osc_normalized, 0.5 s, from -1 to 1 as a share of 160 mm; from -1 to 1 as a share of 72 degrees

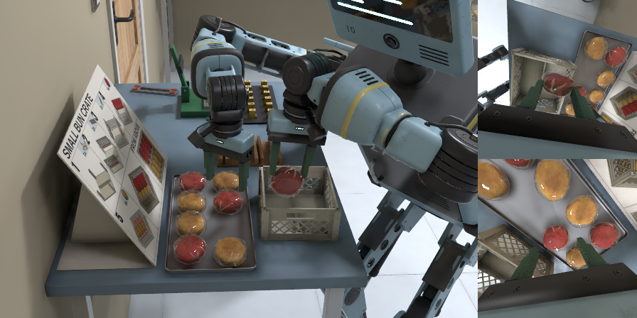R 500 -189 78, 0 0 -100, 30 -95 0, 75. L 455 -45 155, 8 -7 -99, 78 -62 11, 54. Base. Camera 1172 625 756, -57 -65 -51, -76 65 1

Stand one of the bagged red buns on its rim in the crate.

[0.000, 0.000, -0.006, 0.000, 0.000, -0.014, -0.36, 0.002, -0.004, -0.055, 0.004, -0.003, -0.017, 0.07, 0.000, 0.000, 0.000]
